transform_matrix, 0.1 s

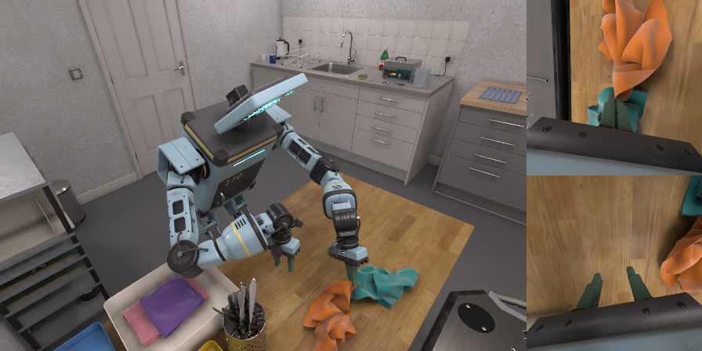R 488 -158 848, 9 0 -100, 98 18 9, 44. L 696 -55 843, 41 -24 -88, -87 17 -45, 2. Base. Camera 930 -661 1651, -61 58 -54, 71 70 -4
right matrix: -0.177 0.980 0.087 0.488 0.984 0.178 -0.001 -0.158 -0.016 0.085 -0.996 0.848; gripper: 0.044
left matrix: -0.261 -0.875 0.409 0.696 -0.956 0.175 -0.236 -0.055 0.135 -0.452 -0.882 0.843; gripper: 0.002
base: 0.000 0.000 0.000

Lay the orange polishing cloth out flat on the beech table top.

right matrix: -0.177 0.980 0.087 0.488 0.984 0.178 -0.001 -0.158 -0.016 0.085 -0.996 0.847
left matrix: -0.256 -0.879 0.403 0.693 -0.958 0.174 -0.229 -0.055 0.131 -0.445 -0.886 0.844; gripper: 0.004
